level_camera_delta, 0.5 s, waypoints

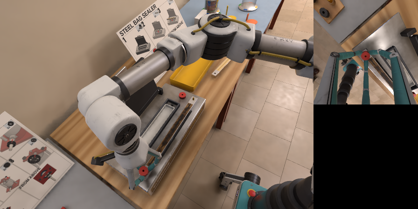R -115 568 173, 0 100 0, 20 0 98, 24, tips 0 -19 198, 16 8 198, -15 10 199. Base. Camera 1532, -10 79 60, 99 13 0

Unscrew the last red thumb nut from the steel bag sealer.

R501500500500360500485t500510497i485493495m515489494 B500501500
